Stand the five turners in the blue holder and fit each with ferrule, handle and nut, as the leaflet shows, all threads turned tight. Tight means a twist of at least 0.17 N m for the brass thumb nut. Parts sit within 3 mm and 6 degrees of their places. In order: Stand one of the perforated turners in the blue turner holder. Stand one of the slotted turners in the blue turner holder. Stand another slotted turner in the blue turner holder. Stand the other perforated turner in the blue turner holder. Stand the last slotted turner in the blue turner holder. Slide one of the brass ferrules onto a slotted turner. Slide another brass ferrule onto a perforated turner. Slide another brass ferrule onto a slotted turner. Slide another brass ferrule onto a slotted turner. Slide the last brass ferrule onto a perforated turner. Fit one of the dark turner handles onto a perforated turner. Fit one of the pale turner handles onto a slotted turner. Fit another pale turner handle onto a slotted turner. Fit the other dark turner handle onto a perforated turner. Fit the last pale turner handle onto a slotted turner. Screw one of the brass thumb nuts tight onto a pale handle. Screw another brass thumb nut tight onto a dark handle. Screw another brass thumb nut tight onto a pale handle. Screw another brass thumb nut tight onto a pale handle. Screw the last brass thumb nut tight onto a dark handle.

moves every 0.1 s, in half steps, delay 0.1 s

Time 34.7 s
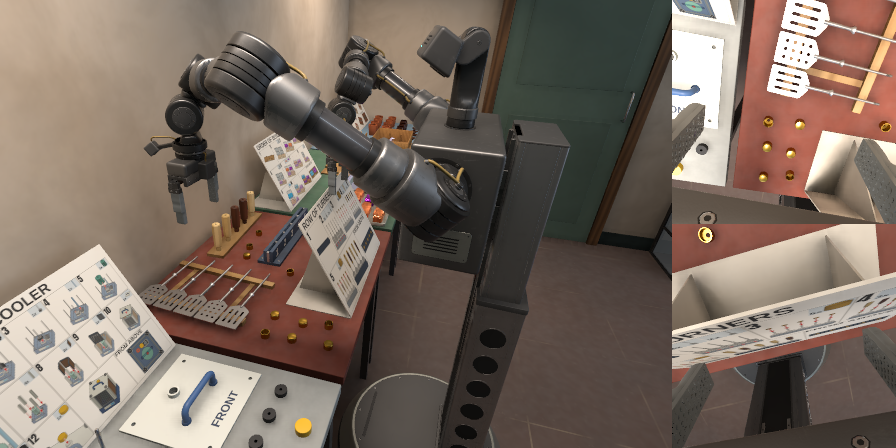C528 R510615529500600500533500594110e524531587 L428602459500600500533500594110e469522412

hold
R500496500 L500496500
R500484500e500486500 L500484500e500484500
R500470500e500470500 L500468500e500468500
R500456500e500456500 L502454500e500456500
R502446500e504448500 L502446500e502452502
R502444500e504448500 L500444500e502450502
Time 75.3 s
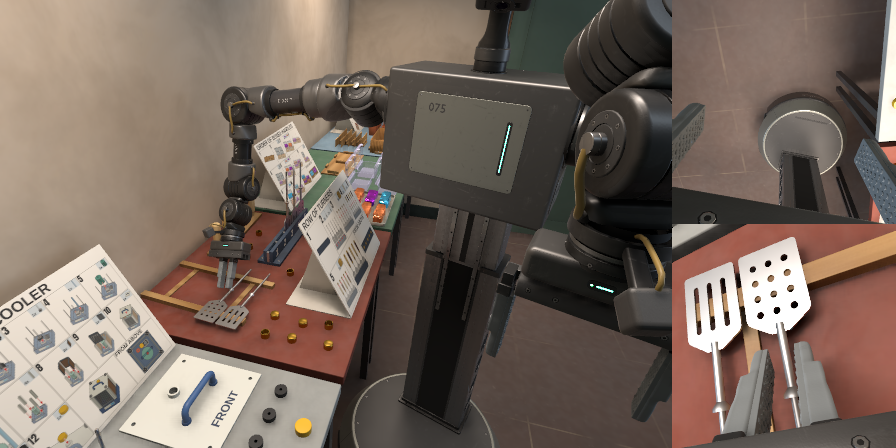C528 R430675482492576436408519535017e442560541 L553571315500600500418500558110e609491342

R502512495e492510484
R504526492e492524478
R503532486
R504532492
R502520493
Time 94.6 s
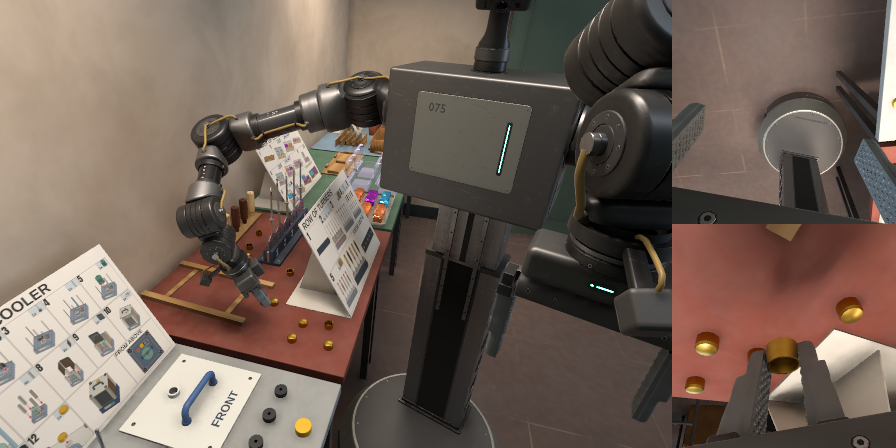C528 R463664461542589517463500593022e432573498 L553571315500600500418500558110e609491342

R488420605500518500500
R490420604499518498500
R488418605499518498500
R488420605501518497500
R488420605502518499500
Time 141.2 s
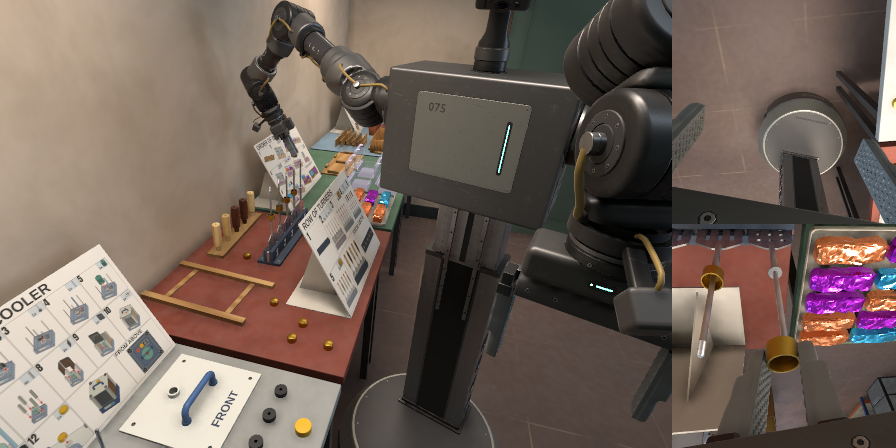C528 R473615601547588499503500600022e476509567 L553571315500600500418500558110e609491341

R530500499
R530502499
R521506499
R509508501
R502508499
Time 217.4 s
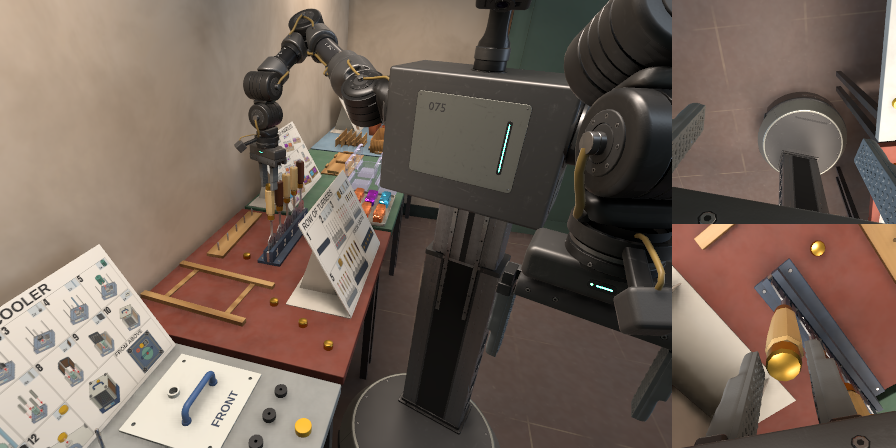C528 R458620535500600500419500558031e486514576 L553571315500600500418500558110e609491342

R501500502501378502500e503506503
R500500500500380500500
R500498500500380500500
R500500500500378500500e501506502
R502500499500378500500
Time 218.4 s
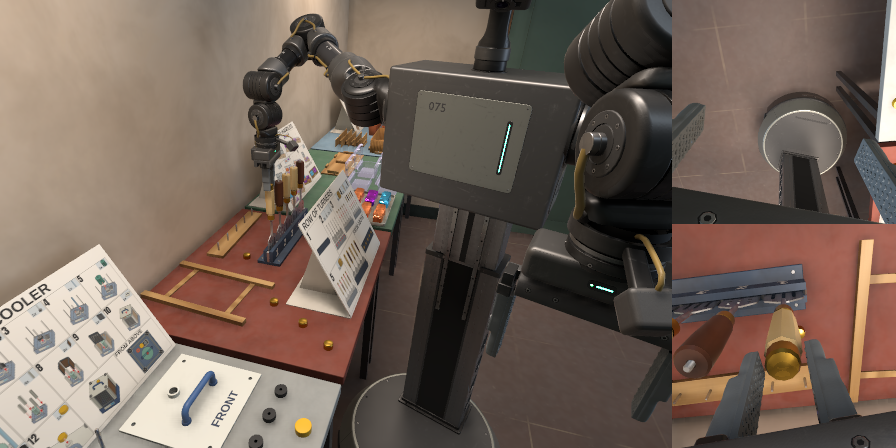C528 R458620535501600500492500400031e487517577 L553571315500600500418500558110e609491342

R500500500500380500500
R500500500500378500500e504508505
R500498500500380500500
R500498500500380500500
R501500502500378500500e503502503
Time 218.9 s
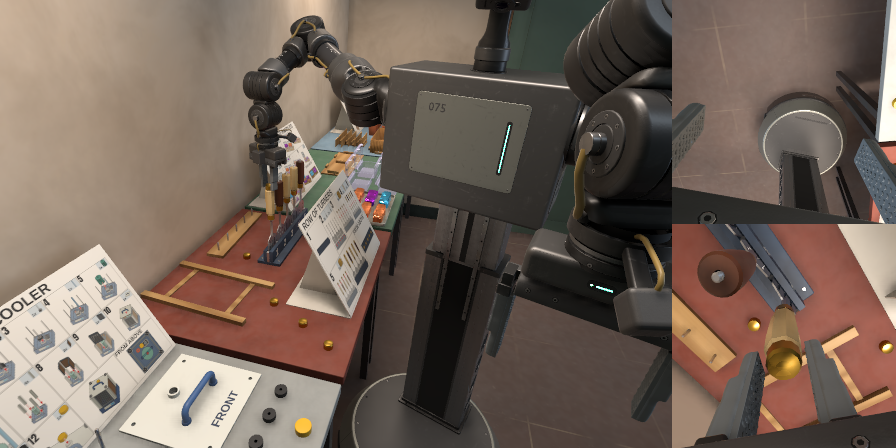C528 R458620535500600500583500444031e487518577 L553571315500600500418500558110e609491342

R500500500500378500500
R500500500500378500500e501508502
R500500500500380500500
R500500500500404500469
R502500499500450500500
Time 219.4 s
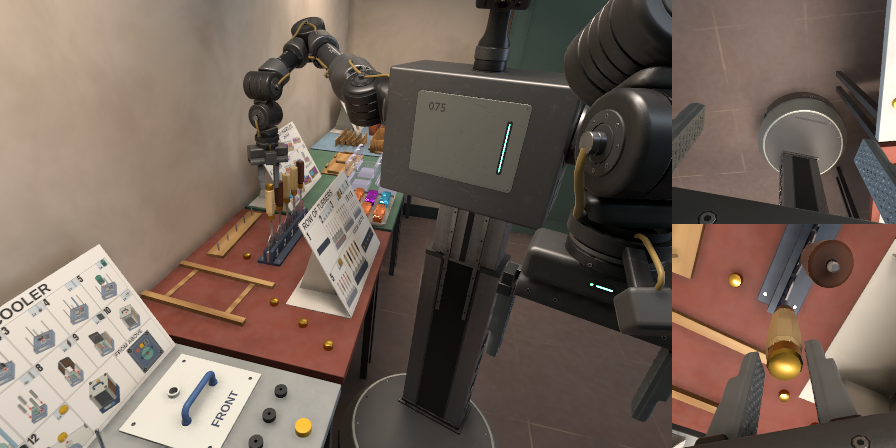C528 R458620535500600500589500545031e488519578 L553571315500600500418500558110e609491341

R502500499
hold
hold
hold
R500500500499526498500e501504502
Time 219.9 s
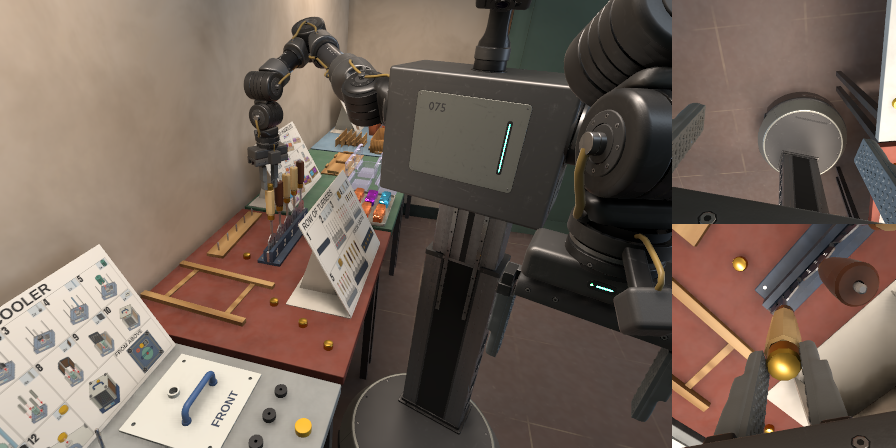C528 R458620535499600500577500563024e488519578 L553571315500600500418500558110e609491341

R500500500499570498500
R500500500500606500500
R500500500500618500500e497496497
R500500500500620500500
R500500500500622500500e497500497
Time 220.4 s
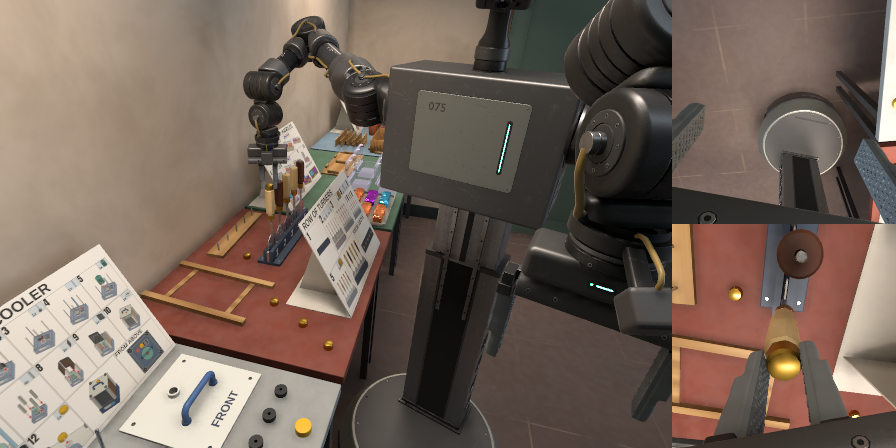C528 R458620535500600500600500496024e488518578 L553571315500600500418500558110e609491342

R500500500500622500500
R500500500500620500500
R500500500500622500500e499498498
R502500499500622500500
R500500500500620500500
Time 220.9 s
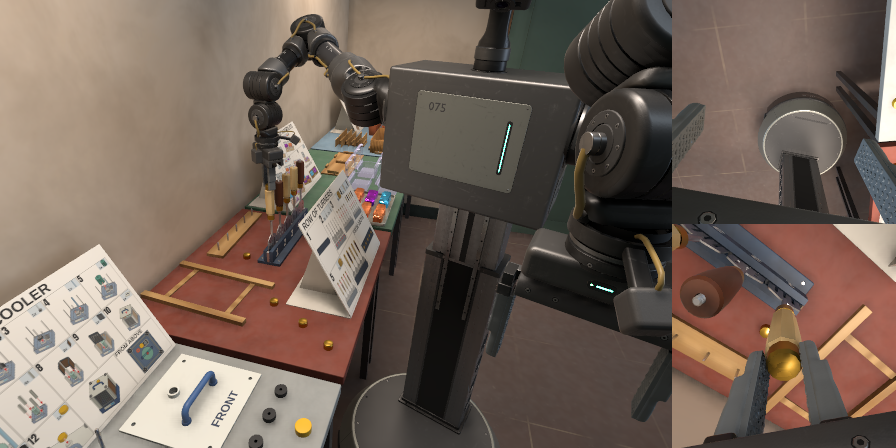C528 R458620536500600500546500411024e487517577 L553571315500600500418500558110e609491342

R500500500500622500500e500498500
R500500500500622500500
R500500500500620500500
R500500500500620500500
R500500500500620500500e500498500
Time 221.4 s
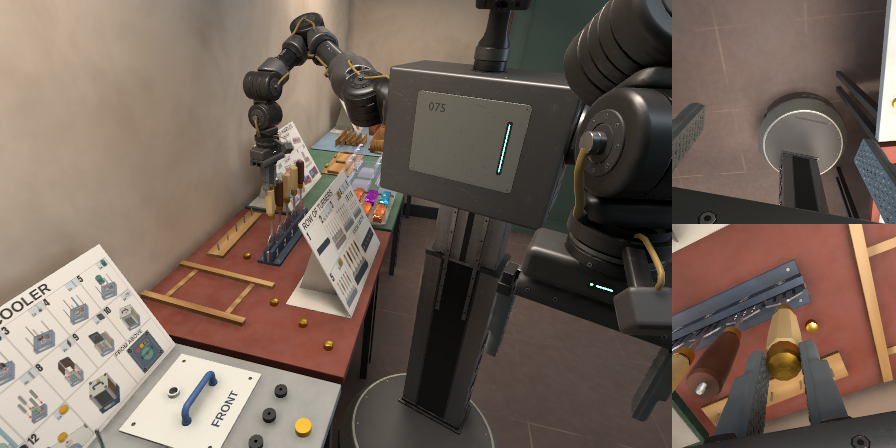C528 R458620536500600500445500417024e487516577 L553571315500600500418500558110e609491342

R500500500500620500500
R500500500500620500500
R500500500501622502500e500498500
R500500500501622502500
R500500500500622500500
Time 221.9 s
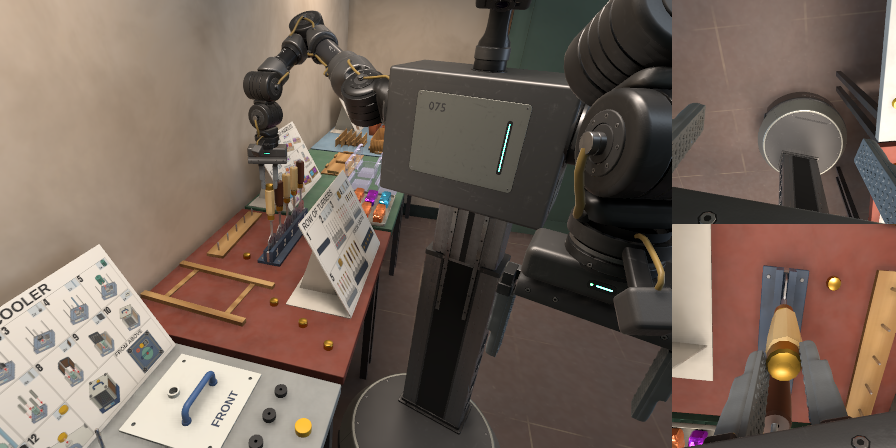C528 R458620535500600500400500507024e487515576 L553571315500600500418500558110e609491341

R500500500500620500500
R500500500501622502500e500498500
R500500500501622502500
R500500500500620500500
R500500500500620500500e496496495
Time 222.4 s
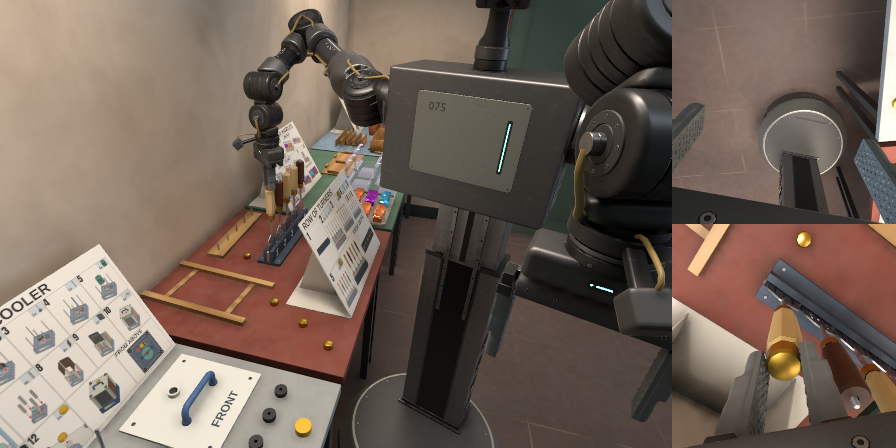C528 R458620535500600500457500590024e486514576 L553571315500600500418500558110e609491341

R500500500500596500500
R500500500500550500500
hold
hold
hold
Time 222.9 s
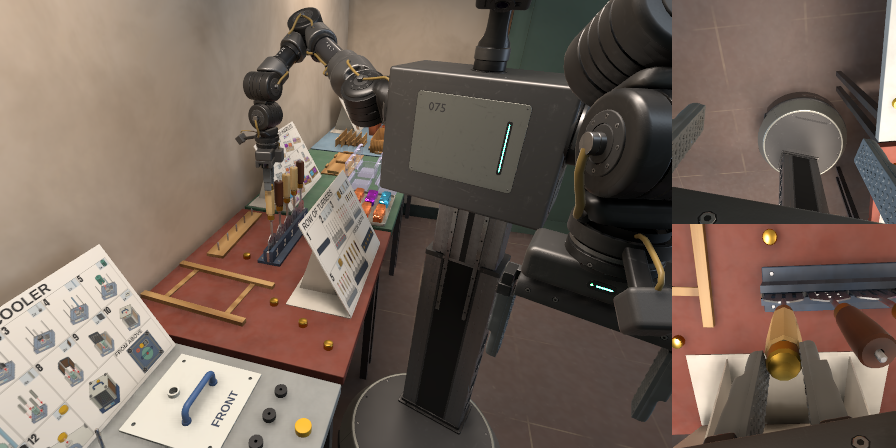C528 R458620535500600500510500600024e486513575 L553571315500600500418500558110e609491342

R500500500500500500510
R500500500500500500507
hold
hold
R500500500500474500500
R500500500500428500500
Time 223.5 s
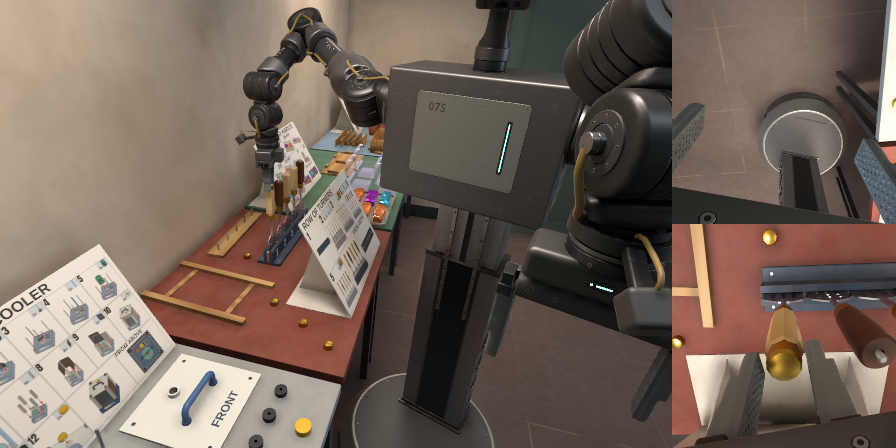C528 R458620535500600500509500600031e486513575 L553571315500600500418500558110e609491342

R500500500500392500500e504508505
R500500500500380500500
R500500500500378500500
R500500500500378500500e501504502
R500500500500378500500
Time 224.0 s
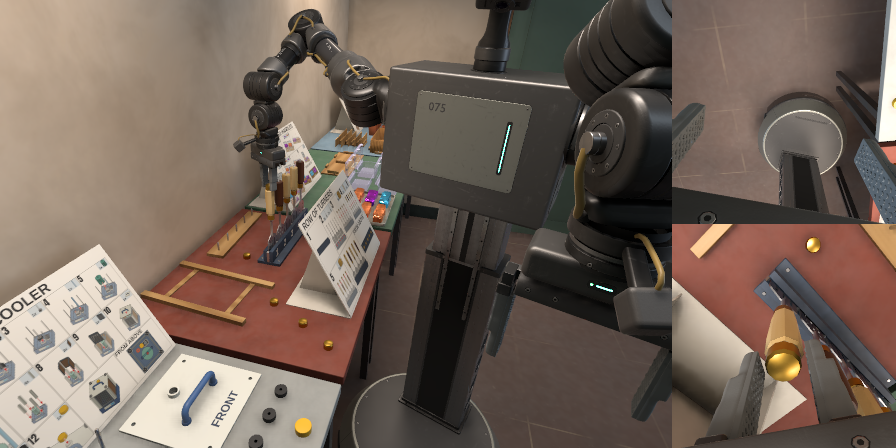C528 R458620535500600500425500566031e486514576 L553571315500600500418500558110e609491342

R502500499500376500500e504508505
R502500499500378500500
R500500500500378500500
R500500500500378500500e501506504
R500500500500376500500
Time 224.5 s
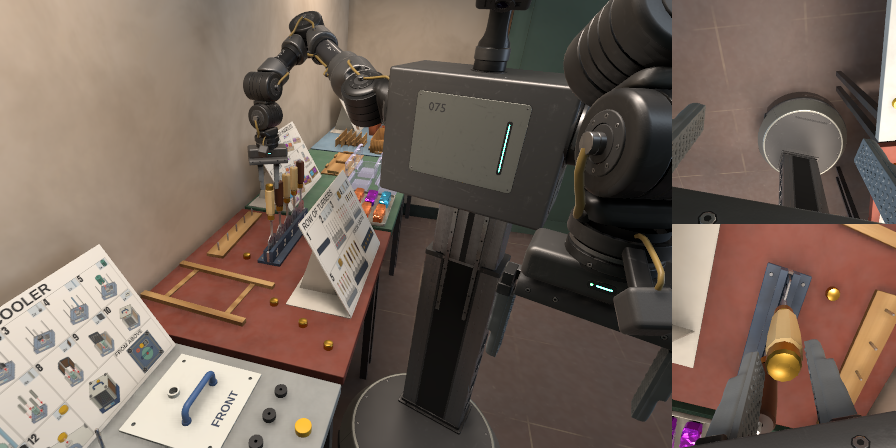C528 R458620535500600500406500466031e487515576 L553571315500600500418500558110e609491342

R500500500500376500500
R501500502500376500500e503504503
R500498500500378500500
R500498500500378500500
R502500499500376500500e501506504
